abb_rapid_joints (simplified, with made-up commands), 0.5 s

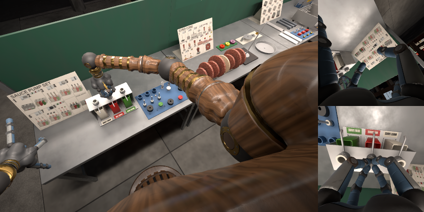R joints 14 63 -81 69 62 -88 1, 759 9 1005, 0 0 -100, 61 79 0, 11, tips 0 -14 179, 17 0 179, 0 16 179, -14 0 178. L joints 100 77 -125 133 9 -46 -23, 570 440 1082, 75 2 -66, -3 100 0, 57, tips 0 39 179, 146 0 158, 0 -38 179, -145 0 158. Torso joints 544. Base. Camera 96 -29 1773, 45 -25 -86, -48 -88 0
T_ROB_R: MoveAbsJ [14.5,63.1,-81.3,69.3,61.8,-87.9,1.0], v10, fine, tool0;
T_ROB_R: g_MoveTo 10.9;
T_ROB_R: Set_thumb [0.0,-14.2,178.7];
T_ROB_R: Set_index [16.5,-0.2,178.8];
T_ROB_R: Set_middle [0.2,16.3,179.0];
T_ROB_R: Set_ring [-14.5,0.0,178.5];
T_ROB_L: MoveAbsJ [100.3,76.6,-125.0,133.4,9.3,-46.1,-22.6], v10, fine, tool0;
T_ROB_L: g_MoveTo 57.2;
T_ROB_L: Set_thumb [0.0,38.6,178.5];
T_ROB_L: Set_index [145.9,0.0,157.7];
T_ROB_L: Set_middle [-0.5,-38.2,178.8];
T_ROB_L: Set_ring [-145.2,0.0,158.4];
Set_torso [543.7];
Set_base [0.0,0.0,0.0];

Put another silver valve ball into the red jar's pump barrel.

T_ROB_R: MoveAbsJ [14.4,63.1,-81.3,69.3,61.8,-87.9,1.0], v10, fine, tool0;
T_ROB_R: g_MoveTo 14.1;
T_ROB_R: Set_thumb [0.0,-16.4,178.7];
T_ROB_R: Set_index [17.6,-0.2,178.8];
T_ROB_R: Set_middle [0.2,17.4,179.0];
T_ROB_R: Set_ring [-15.7,-0.1,178.4];
T_ROB_L: g_MoveTo 57.7;
T_ROB_L: Set_thumb [0.0,38.8,178.6];
T_ROB_L: Set_index [145.9,0.0,157.9];
T_ROB_L: Set_middle [-0.4,-38.6,178.9];
T_ROB_L: Set_ring [-146.5,0.0,157.9];
Set_base [0.0,0.1,0.0];
